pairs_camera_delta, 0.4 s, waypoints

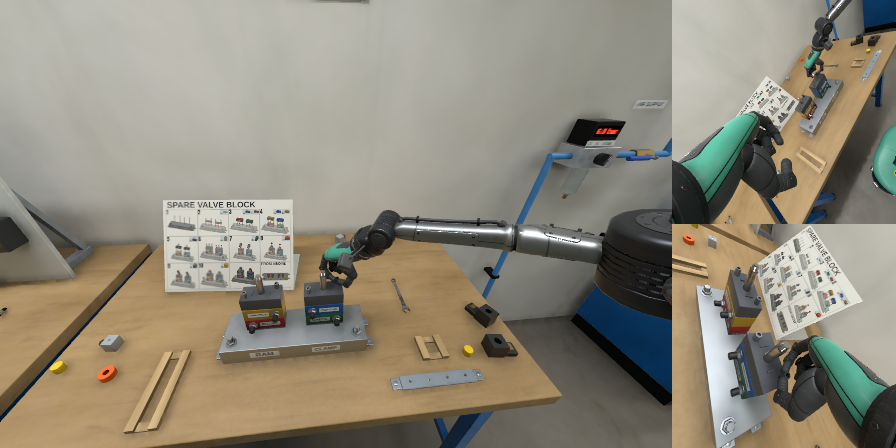R 4 149 600, 0 86 51, -77 -33 54, 0, tips 18 36 106, 20 57 108, 7 43 65, -10 41 58, -21 40 52. L -355 70 178, 0 86 52, -40 47 -78, 12, tips 17 -28 106, 17 -67 108, 6 -44 74, -10 -40 66, -21 -39 59. Base. Camera 601, 1 -85 -52

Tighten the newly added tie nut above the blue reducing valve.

R: position x=+2 y=+2 z=-3 rotation rx=-0.3 ry=+34.2 rz=+20.1 grip=+1 thumb thumb_x=+0 thumb_y=+8 thumb_z=-5 index index_x=+0 index_y=-9 index_z=-5 middle middle_x=+0 middle_y=+2 middle_z=-2 ring ring_x=-1 ring_y=+1 ring_z=-2 little little_x=+0 little_y=+1 little_z=-1 | L: position x=+0 y=+0 z=-1 rotation rx=+0.0 ry=+0.0 rz=+0.0 grip=+1 thumb thumb_x=+0 thumb_y=+0 thumb_z=+0 index index_x=+0 index_y=+0 index_z=+0 middle middle_x=+0 middle_y=+0 middle_z=+1 ring ring_x=+0 ring_y=+0 ring_z=+0 little little_x=+0 little_y=+0 little_z=+0 | base forward=+0 left=+0 turn_left=+0.0
